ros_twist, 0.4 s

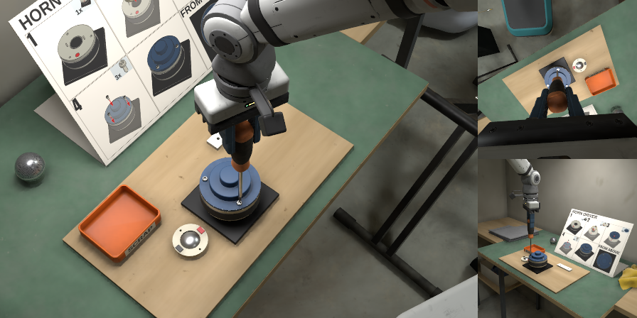R 457 256 254, 0 0 -100, -3 100 0, 29. Camera 0 494 1014, 48 -24 -84, -45 -89 1

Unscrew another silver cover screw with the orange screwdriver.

twist: {linear: {x: -0.003, y: 0.004, z: -0.003}, angular: {x: 0.00, y: 0.00, z: -2.18}}
gripper: {position: 0.000}
